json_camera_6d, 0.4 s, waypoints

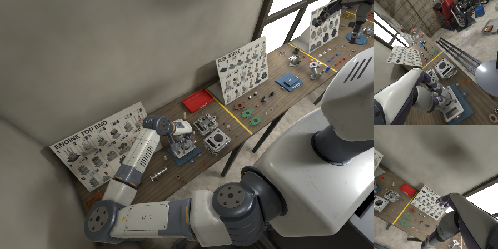R 468 -294 576, 0 54 84, -58 -69 44, 96, tips 15 -12 123, 21 106 124, 4 106 125, -13 107 122, -28 104 102. L -12 70 840, 1 54 84, -85 45 -28, 4, tips 15 -32 124, 24 -51 125, 7 -51 124, -10 -41 59, -21 -41 53. Base. Camera 950, 0 -54 -84
{"right": {"position": [0.468, -0.294, 0.576], "rotation": [-0.817, 0.487, -0.308, -0.576, -0.687, 0.442], "gripper": 0.096, "thumb": [0.015, -0.012, 0.123], "index": [0.021, 0.106, 0.124], "middle": [0.004, 0.106, 0.125], "ring": [-0.013, 0.107, 0.122], "little": [-0.028, 0.104, 0.102]}, "left": {"position": [-0.012, 0.070, 0.840], "rotation": [0.534, 0.710, -0.459, -0.845, 0.454, -0.281], "gripper": 0.004, "thumb": [0.015, -0.032, 0.124], "index": [0.024, -0.051, 0.125], "middle": [0.007, -0.051, 0.124], "ring": [-0.010, -0.041, 0.059], "little": [-0.021, -0.041, 0.053]}, "base": [0.000, 0.000, 0.000]}

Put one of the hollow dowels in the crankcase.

{"right": {"position": [0.468, -0.294, 0.576], "rotation": [-0.817, 0.487, -0.308, -0.576, -0.688, 0.442], "gripper": 0.096, "thumb": [0.015, -0.012, 0.123], "index": [0.021, 0.106, 0.124], "middle": [0.004, 0.106, 0.125], "ring": [-0.013, 0.107, 0.122], "little": [-0.028, 0.104, 0.102]}, "left": {"position": [-0.012, 0.079, 0.852], "rotation": [0.542, 0.706, -0.456, -0.841, 0.456, -0.292], "gripper": 0.000, "thumb": [0.015, -0.035, 0.123], "index": [0.023, -0.049, 0.125], "middle": [0.006, -0.049, 0.123], "ring": [-0.010, -0.041, 0.059], "little": [-0.021, -0.041, 0.052]}, "base": [0.000, 0.000, -0.001]}
